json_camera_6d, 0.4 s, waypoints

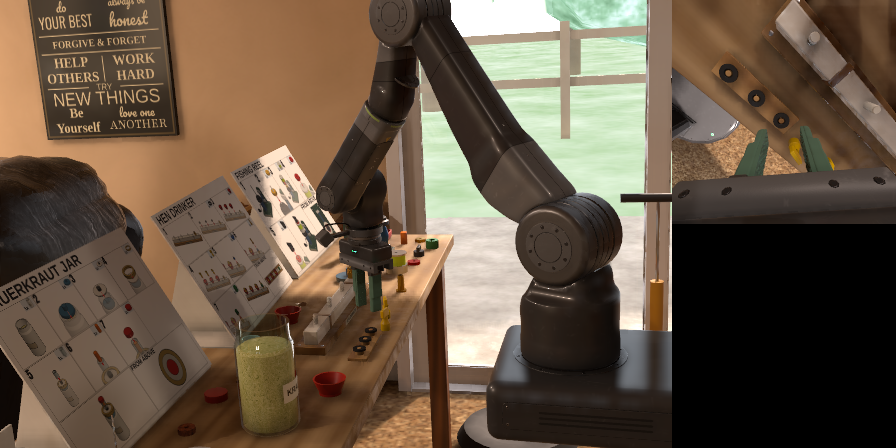R 62 150 1681, 7 97 23, -57 -16 81, 37. Base. Camera 1409, -7 -97 -23
{"arm": {"position": [0.062, 0.150, 1.681], "rotation": [-0.822, 0.185, -0.539, -0.566, -0.157, 0.809], "gripper": 0.037}, "base": [0.000, 0.000, 0.000]}

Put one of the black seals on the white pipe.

{"arm": {"position": [0.068, 0.194, 1.689], "rotation": [-0.822, 0.186, -0.539, -0.566, -0.154, 0.810], "gripper": 0.037}, "base": [0.000, 0.000, 0.000]}
